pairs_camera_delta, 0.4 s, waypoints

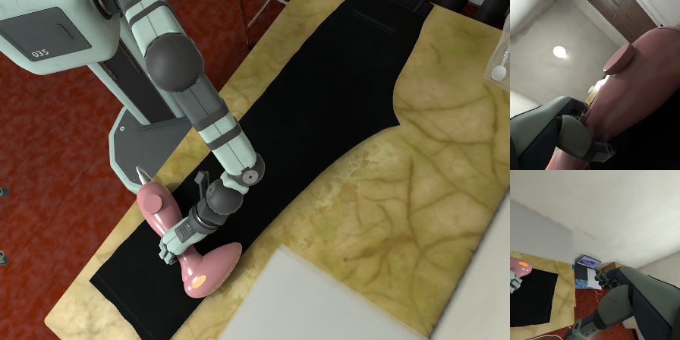R -358 77 531, 13 33 94, 18 92 -35, 81, tips 13 -10 103, 18 89 104, 3 90 105, -11 90 102. L -170 169 845, -15 50 85, 82 -41 39, 37, tips 13 -9 104, 17 -60 106, 3 -58 105, -10 -58 102. Camera 856, -13 -33 -93

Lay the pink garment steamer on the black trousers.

R: position x=+0 y=+0 z=+0 rotation rx=-0.1 ry=+0.1 rz=+0.0 | L: grip=-9 thumb thumb_x=+0 thumb_y=+0 thumb_z=+0 index index_x=+0 index_y=+10 index_z=+0 middle middle_x=+0 middle_y=+9 middle_z=+0 ring ring_x=+0 ring_y=+1 ring_z=+0
